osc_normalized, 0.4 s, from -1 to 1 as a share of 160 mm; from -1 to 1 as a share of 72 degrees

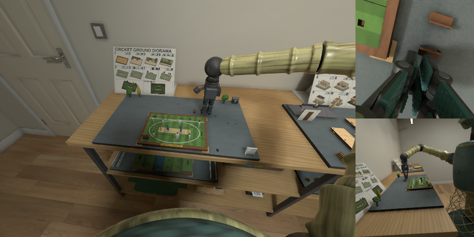R 699 -243 50, 0 0 -100, 97 -25 0, 6. Base. Head -7 42. Camera 134 -11 511, 74 -9 -67, -12 -99 0

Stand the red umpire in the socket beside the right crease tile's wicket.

[-0.083, 0.109, 0.229, 0.000, 0.000, 0.000, 1.00, 0.000, 0.000, 0.000, 0.000, 0.000]
